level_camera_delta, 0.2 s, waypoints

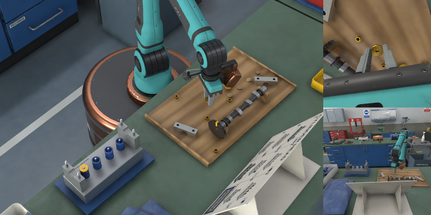R 136 1467 1271, 0 100 0, -34 0 94, 27. Camera 1533, -2 77 64, 100 2 0

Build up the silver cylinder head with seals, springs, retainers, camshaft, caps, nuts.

R490458493500500500473
